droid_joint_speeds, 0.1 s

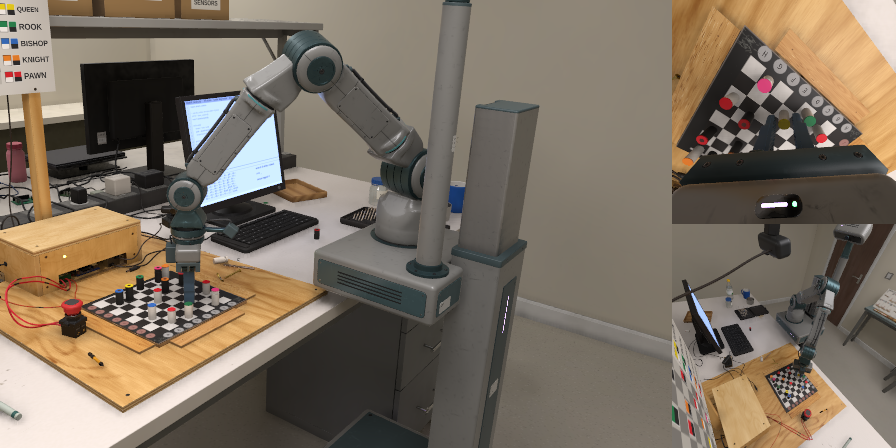R joints -75 45 -22 104 27 36 -9, 323 441 44, 0 1 -100, -72 69 1, 23. Torso joints 545. Base. Camera -580 1248 622, 53 -78 -33, -82 -57 6

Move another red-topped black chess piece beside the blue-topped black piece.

[0.08, -0.12, -0.03, 0.03, -0.07, 0.08, -0.06, 0.79, 0.000, 0.000, 0.000, 0.00]
